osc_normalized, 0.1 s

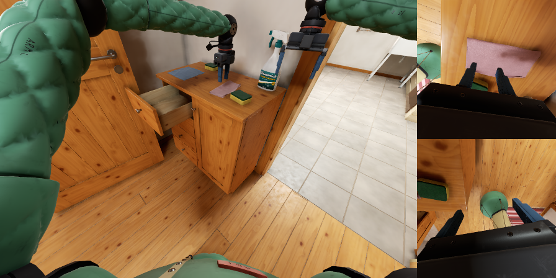R 706 -320 1029, -20 8 -98, -44 -90 1, 110. L 900 -67 937, 0 0 -100, 77 -64 0, 44. Camera 145 -3 1220, 72 1 -70, 2 -100 0

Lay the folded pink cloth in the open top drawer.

[0.000, 0.000, 0.000, 0.000, 0.000, 0.000, -1.00, -0.033, 0.022, -0.090, 0.002, 0.002, 0.030, 0.20]
